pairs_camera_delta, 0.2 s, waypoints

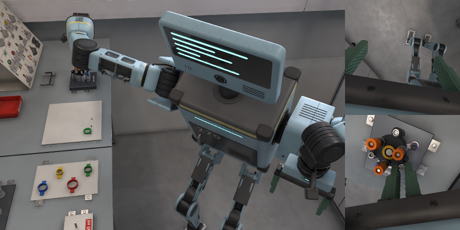R -428 -241 1558, -10 86 50, -68 -43 59, 9. L 318 215 838, -3 75 66, -85 -37 38, 110. Base. Camera 951, 3 -75 -66

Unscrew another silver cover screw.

R: position x=+0 y=+0 z=-1 rotation rx=+0.9 ry=-5.9 rz=-3.5 grip=-9 | base forward=+0 left=+0 turn_left=+0.0
